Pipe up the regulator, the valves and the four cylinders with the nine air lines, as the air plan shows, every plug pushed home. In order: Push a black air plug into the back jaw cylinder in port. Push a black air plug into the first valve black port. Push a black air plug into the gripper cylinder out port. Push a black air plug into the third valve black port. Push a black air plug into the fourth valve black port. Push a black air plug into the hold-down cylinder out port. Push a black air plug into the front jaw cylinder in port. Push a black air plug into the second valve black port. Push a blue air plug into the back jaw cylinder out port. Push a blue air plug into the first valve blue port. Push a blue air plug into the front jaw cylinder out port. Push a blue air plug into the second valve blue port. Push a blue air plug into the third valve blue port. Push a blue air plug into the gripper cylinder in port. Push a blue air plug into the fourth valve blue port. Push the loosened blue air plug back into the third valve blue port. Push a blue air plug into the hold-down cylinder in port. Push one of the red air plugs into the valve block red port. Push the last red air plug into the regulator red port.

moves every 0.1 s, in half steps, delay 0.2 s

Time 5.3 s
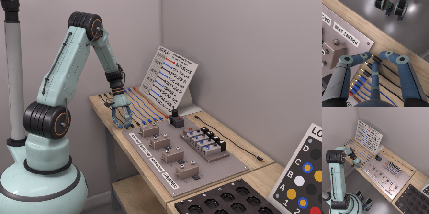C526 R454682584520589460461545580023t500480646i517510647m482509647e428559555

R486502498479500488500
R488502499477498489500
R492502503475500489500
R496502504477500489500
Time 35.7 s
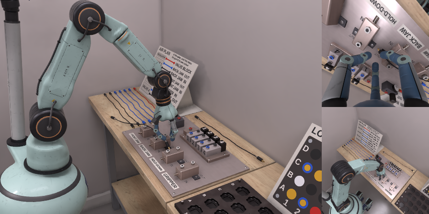C526 R506666531514599496447511584024t500481647i518511646m482510647e440543514

R497526506509510509500
R495530507
R494528505502502502500
R496524504
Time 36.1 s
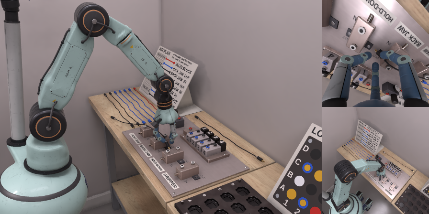C526 R505672532508600501452503588024t500481647i518511646m482510647e444545514

R498516504
R498508502
hold
hold
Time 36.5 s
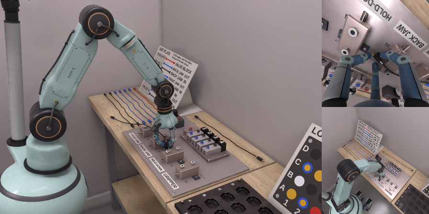C526 R504676533508600501452503588024t500481647i518511646m482510647e446547516

Ri499500501
R500500502
R500502504
R500504504m499501500
Rm499502501
Ri500502499m498504501
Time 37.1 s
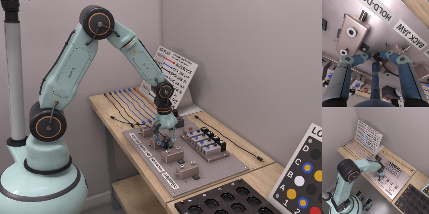C526 R504676533508600501452503588023t500481647i518509647m483509646e446547516

Ri500503499m497506502
Ri501504498m497508502
R498502502i491497500m508499501
Ri492498501
Ri493498501m509499500
R498504502500500502500i496499500
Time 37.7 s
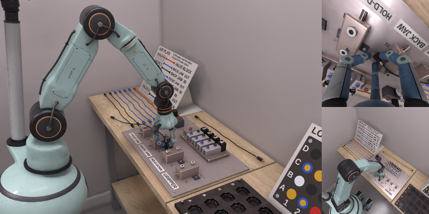C526 R504676533508600502452502588018t500481647i513509647m485508648e446547516

Rm504502499
R498502500
Rm502503500
hold
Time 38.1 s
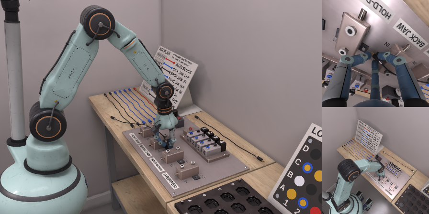C526 R504676533507600502452502588016t500481647i513508648m487506648e447547516

hold
hold
hold
R502494498
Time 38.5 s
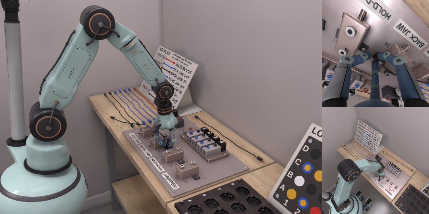C526 R504676533507600502452502588016t500481647i512508648m486507648e447547516

R502482496
R502470496506500503500m504501499
R500462496513500509500m505499499
R497458494519502512500m506498499
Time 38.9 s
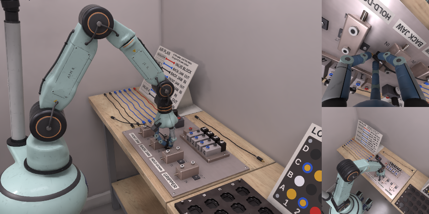C526 R504673533506600503452500588017t500481647i512508648m486509649e445545514

R493460495522502516500i497500499m507498499
R491466495524500515500m507498499
R490474497526500515500
R486482502526502517500
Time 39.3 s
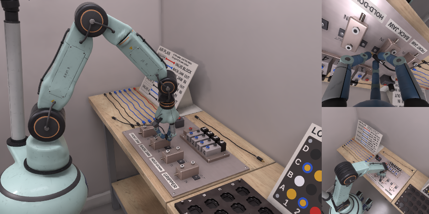C526 R502664532495598521454479586016t500481647i513508648m488508650e443543510

R483490506526502517500
R477494511526500517500
R473494513526500517500
R475494513526502517500
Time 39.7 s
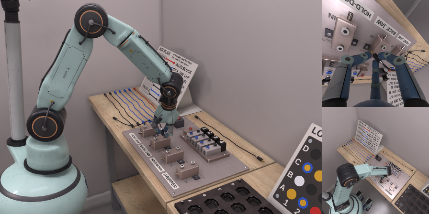C526 R498661534483590539459457580016t500481647i513508648m488508650e445544507

R477498511526502517500
R483500508526502517500
R489500507524500515500
R494508505517500510500
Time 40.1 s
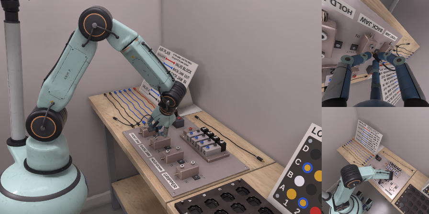C526 R494660536475580554465441573016t500481647i513508648m488508650e450546504

R498516500
hold
hold
R500502500
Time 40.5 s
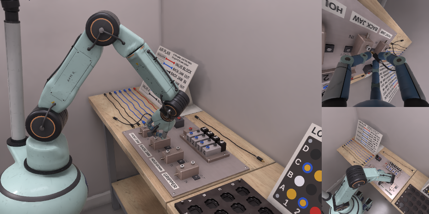C526 R493662537471575560468434568016t500481647i513508648m488508650e454549503

hold
R500500500
hold
hold
hold
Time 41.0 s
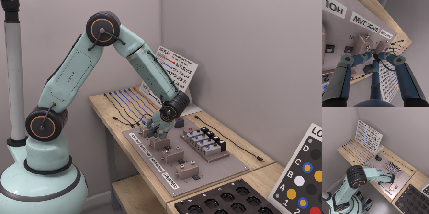C526 R493662537471575560468434568016t500481647i513508648m488508650e454549503

hold
R500504502504500502500
R502508502508500501500
R504512502510502503500
R504514502513502505500
R502514500513502505500
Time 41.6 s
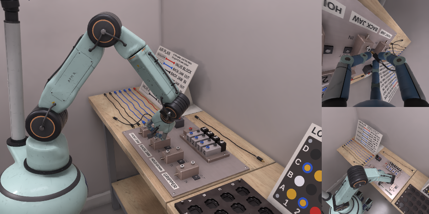C526 R493663537471572563469431565016t500481647i513508648m488508650e456551503

R502510500508502503500
R500504502504500502500
R500500502502500500500
hold
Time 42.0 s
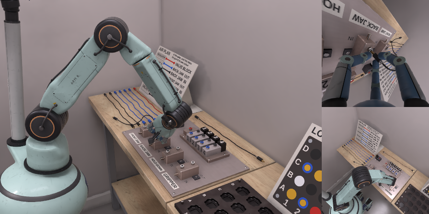C526 R493666538469567568472426560016t500481647i513508648m488508650e460554501

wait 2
R500502500
hold
R500504500
R500506498
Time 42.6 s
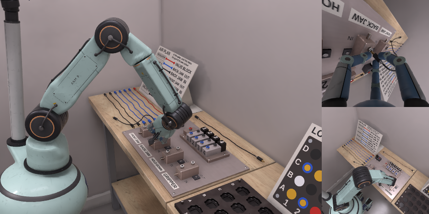C526 R493666538470566568472425560016t500481647i513509648m489508650e461554501

R500508498
R498508500
hold
hold
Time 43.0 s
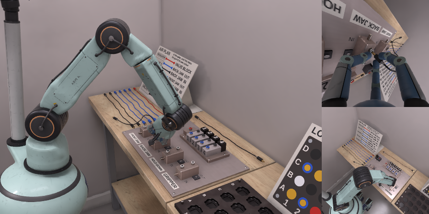C526 R493667538470566568472425560017t500481647i513509648m489509650e461555501

hold
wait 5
R500500500
R500498500
R500494500
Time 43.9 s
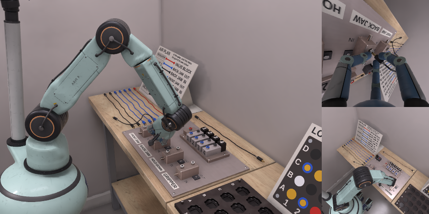C526 R493667538470566568472425560017t500481647i513509648m489509650e461555501

R500492500
R500494496
R499496494
R499498494
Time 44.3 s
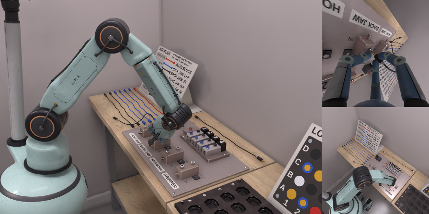C526 R493666537470566568472425560016t500481647i513509648m489507650e460554501

R500500496
hold
hold
hold
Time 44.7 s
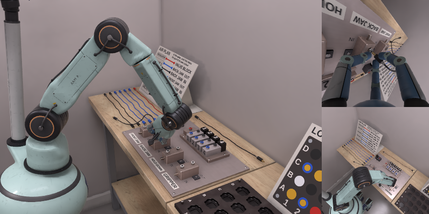C526 R493666536470566568472425560016t500481647i513509648m489507650e460554501

hold
R500502498
R500504498
R498504500
R498504502
R500506500
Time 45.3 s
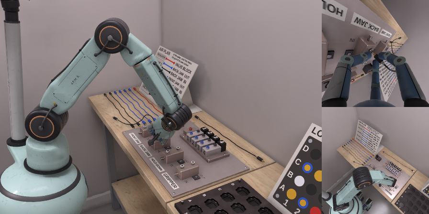C526 R493666536470566568472425560016t500481647i513509648m489507650e461554501

R500506500
R500506500
hold
hold
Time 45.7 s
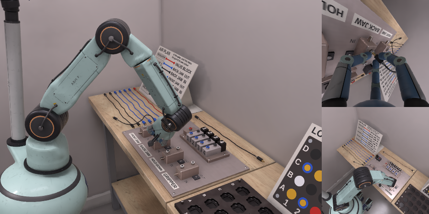C526 R493667536470566568472425560016t500481647i513510648m489508650e461555501

R500502500
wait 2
R500500500
hold
R500498500
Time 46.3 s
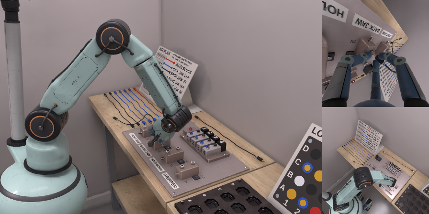C526 R493667536470566568472425560016t500481647i513510648m489508650e461555501

R500498500502500500500
R500498500506502501500
R502500498510502503500
R502502498510502503500
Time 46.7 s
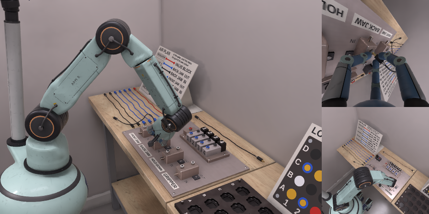C526 R493667536470564571473423558016t500481647i513509648m489507650e462555500

R502502498508502501500
R502502498506502501500
R500502498506502501500
hold
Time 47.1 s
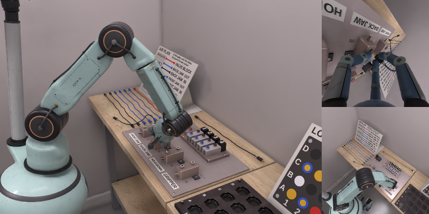C526 R493667536470560574474420554016t500481647i513509648m489507650e464558498

R500500500
hold
hold
hold
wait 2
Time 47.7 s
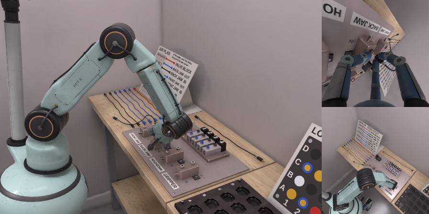C526 R493667536470559575475419553016t500481647i513509648m489507650e465558498

R500498502
R500498504
R500500504
R500502502
R500504500
R500504500
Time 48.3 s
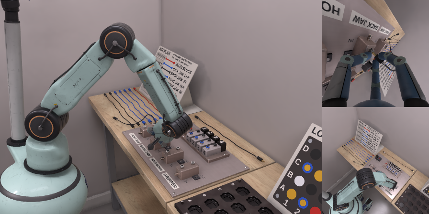C526 R493667537470559575475419553016t500481647i513509648m489507650e465558498

R500504500
R500504500
hold
hold
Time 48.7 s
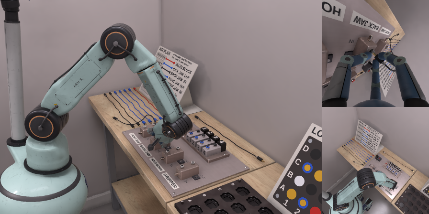C526 R493668537470558575475419553016t500481647i513509648m490508650e465559498

hold
hold
R500502500494500499500
R500502498489500495500
R500502500487500493500
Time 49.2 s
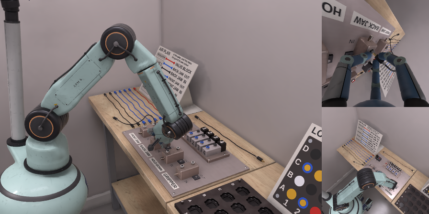C526 R494668536470560574474420554016t500481647i513510648m489508650e465558499

R500500500487500493500
R500500500487500495500
R500500500485502496500
R500502502485502494500
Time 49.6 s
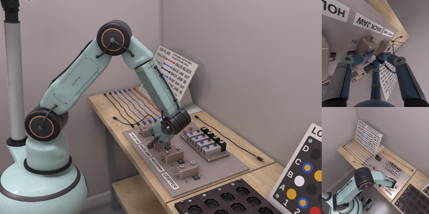C526 R494668536473568569471426561016t500481647i513510648m489508650e461555500

R500502502487500493500
hold
hold
hold
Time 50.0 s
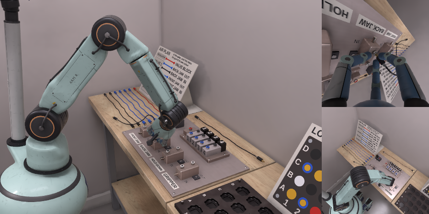C526 R494669536476574563469433567016t500481647i513510648m490508650e458552502

hold
R498502500
R498502498
hold
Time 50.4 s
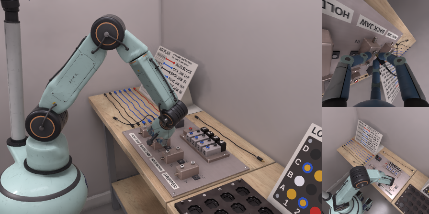C526 R494669536476574563469433567016t500481647i513510648m490508650e457552502

R498500498
hold
R500502498
hold
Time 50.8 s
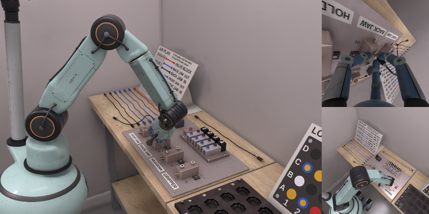C526 R493669536476574563469433567016t500481647i513510648m490508650e457552502

Rm506499499
hold
Rm507499499
hold
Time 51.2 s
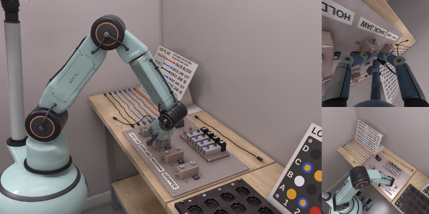C526 R493669535476574563469433567015t500481647i512509648m490508650e458552502

Rt500496500i506504500m494503500
Ri507504499m493503500
Rm492502500
Ri505503500m492503500
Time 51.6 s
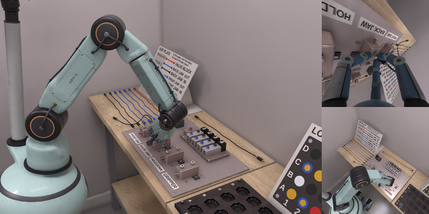C526 R493669535476574563469433567018t500479647i514510647m490509650e458552502

Ri502500500m495502499
Rm496502499
Rm497500498
Rm499500498
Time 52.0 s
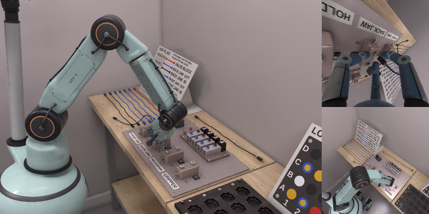C526 R493669535476574563469433567029t500477647i520512647m481512650e458552502

Rm500499498
hold
Rm500500499
hold
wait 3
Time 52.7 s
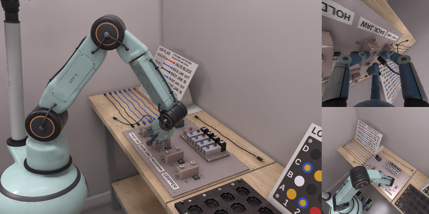C526 R493669535476574563469433567030t500477647i520512647m480512647e458552502

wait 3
R498498502494500499500
R498496504487500495500
R498496504483500494500
R496496504479498492500
R497494506477498491500
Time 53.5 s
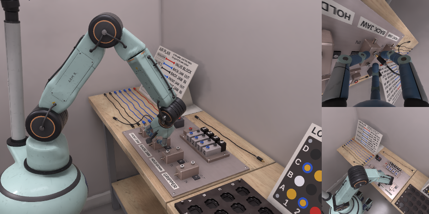C526 R493669536479580555467441573030t500477647i520512647m480512647e454550504

R497492506477500491500
R497492506477500491500
R497494506477498493500
R497496506477498493500
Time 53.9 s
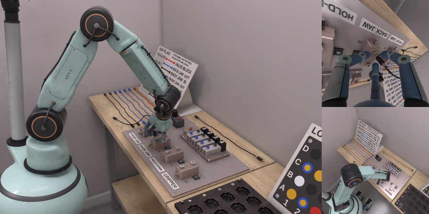C526 R493667537484589542463455581030t500477647i520512647m480512647e447545507

R499496506477500491500
R497494506477500491500
R497496508477498493500
R499496508477498491500
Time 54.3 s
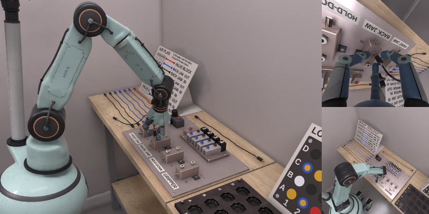C526 R492667538489596527460471587030t500477647i520512647m480512647e441542510

R499496508477500491500
R497494506477500491500
R497494506479498492500
R497498506483498494500
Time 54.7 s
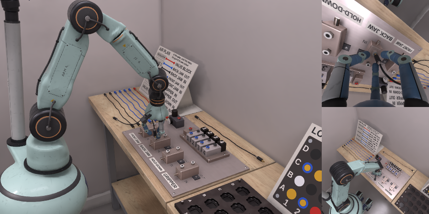C526 R492666539497600507458492590030t500477647i520512647m480512647e437541513

R498498504487500495500
hold
hold
hold
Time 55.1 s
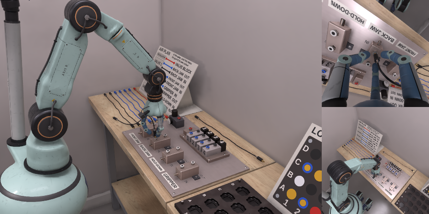C526 R492665539499600500457500590030t500477647i520512647m480512647e436541515

Rt500505500i495497500m505497500
hold
Rt500505500i495497500m505497500
Rt500505500i495496500m505497500
Rt500505500i495496500m505497500
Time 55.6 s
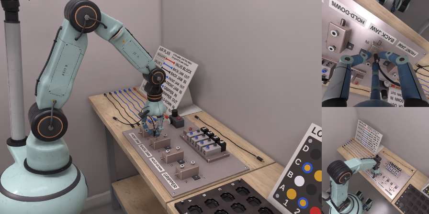C526 R492665539499600500457499590019t500482647i515509647m485509647e436541515

Rt500505500i495497500m505497500
Rt500505500i494497499m505497499
Rt500505500i499500499m501499499
Rt500501500i497499499m503499499
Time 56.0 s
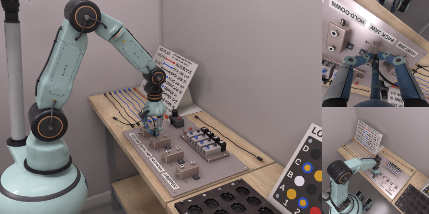C526 R492665539499600500457499590010t500488647i512506648m488507648e436541515

Rt500509495i485492492m514492492
Rt500517489i474485482m526485482
Rt500524484i467481473m532481473
Ri468483474
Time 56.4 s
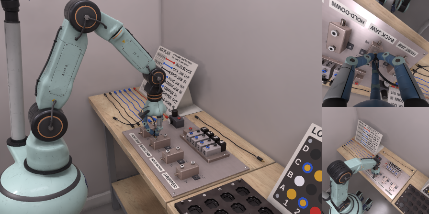C526 R492665539499600500457499590006t500490646i510505647m489506647e436541515

Rt500522485m532483474
hold
hold
hold
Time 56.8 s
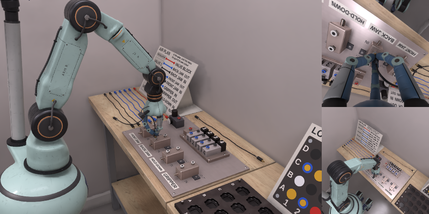C526 R492665539499600500457499590005t500491645i510505647m489506647e436541515

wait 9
Rt500521486i468485474m532483473
R500502498
R500504498
hold
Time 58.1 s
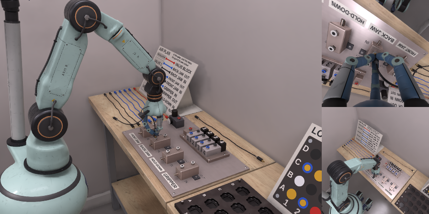C526 R491665539499600500457499590005t500491645i510505647m489506647e436541515

R500506500
R500506500
R500506500
R500506500
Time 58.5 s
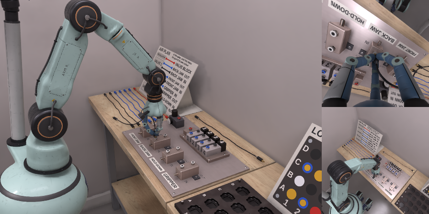C526 R491666539499600500457499590005t500491645i510505647m489506647e436541515

hold
hold
R500504500
hold
hold
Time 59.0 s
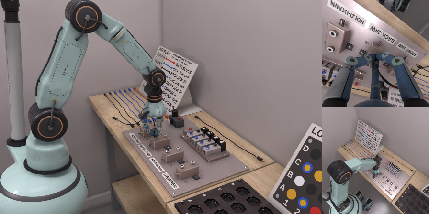C526 R492666539499600500457499590005t500491645i510505647m489506647e436541515

R500506500
hold
R500508500t500520487i468486474m533484474
R500510500
R500510500
R500512500
hold
R498512500
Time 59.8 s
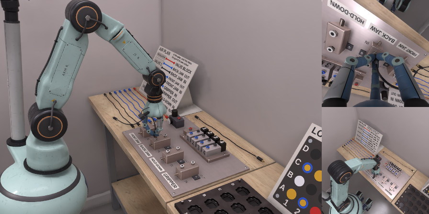C526 R492666539499600500457499590005t500491645i510505646m489506647e437541515

hold
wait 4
R500512500
R500514502i468487475m533484473
R500516502
